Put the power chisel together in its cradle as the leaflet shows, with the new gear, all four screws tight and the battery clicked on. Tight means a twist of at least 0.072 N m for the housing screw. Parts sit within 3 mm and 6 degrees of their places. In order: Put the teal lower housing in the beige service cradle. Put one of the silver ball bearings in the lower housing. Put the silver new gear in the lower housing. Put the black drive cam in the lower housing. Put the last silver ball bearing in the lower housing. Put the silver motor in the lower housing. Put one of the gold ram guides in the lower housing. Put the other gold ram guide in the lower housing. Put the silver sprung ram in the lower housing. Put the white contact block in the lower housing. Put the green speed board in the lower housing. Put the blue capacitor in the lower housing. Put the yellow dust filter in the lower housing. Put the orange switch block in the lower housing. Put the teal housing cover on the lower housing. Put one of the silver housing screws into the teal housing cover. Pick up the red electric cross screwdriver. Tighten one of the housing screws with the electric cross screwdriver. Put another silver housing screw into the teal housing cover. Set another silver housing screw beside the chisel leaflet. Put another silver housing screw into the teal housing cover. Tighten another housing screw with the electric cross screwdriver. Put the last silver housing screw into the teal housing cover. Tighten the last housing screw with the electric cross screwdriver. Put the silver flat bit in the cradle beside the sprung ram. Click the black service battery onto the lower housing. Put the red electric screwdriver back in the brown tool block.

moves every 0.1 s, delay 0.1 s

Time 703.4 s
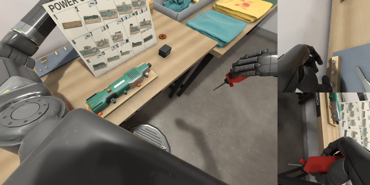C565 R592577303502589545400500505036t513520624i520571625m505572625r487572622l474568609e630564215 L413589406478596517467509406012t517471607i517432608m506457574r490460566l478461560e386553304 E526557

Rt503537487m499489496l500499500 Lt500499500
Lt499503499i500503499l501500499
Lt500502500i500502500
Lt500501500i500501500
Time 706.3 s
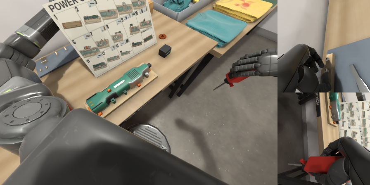C565 R592577303502589545400500505036t513520624i519571625m504571625r487572622l473567610e630564215 L413595407478596517467509406006t517468606i518438608m507457574r490460566l479461560e386555304 E526557

L501501499
L500501499
L500502499
L500502499
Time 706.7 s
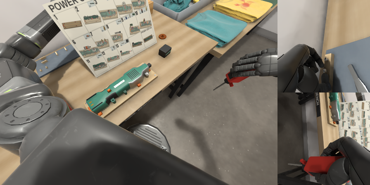C565 R592577303502589545400499505036t513520624i519571625m504571625r487572622l473567610e630564215 L413596407478596517467509406006t517468606i518438608m507457574r490460566l479461560e386555304 E526557

L500501500
L500501500
hold
hold
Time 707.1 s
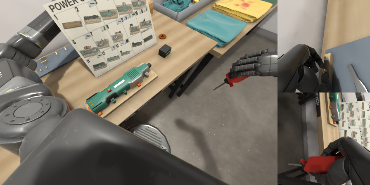C565 R592577303502589545400499505036t513520624i519571625m504571625r487572622l473567610e630564216 L413596407478596517467509406006t517468606i518438608m507457574r490460566l479461560e386555304 E526557

L500501499t500496500i500505500
L500502499
Li501505500
Lt501498501i501505500
hold
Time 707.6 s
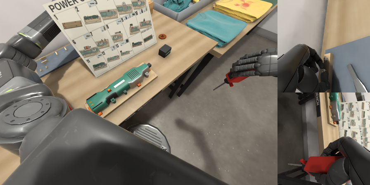C565 R592577303502589545400499505036t513520624i519571625m504571625r487572622l473567610e630564216 L413596407478596517467509406000t517465605i519442608m507457574r490460566l479461560e386555304 E526557

Lt501502500i499500500
Lt501501499i500501499m500500498r500500499l500499498
Lm500500497r500500497l500500497
Lt501499500i500502500m500500497
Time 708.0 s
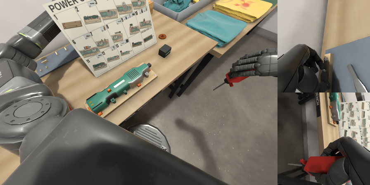C565 R592577303502589545400499505036t513520624i519571625m504571625r487572622l473567610e630564215 L413596407478596517467509406000t517465605i519444607m507457573r490460565l479461559e386555304 E526557

Lm500500497r500500497l500500498
hold
hold
Lm500500498r499499499l500499499
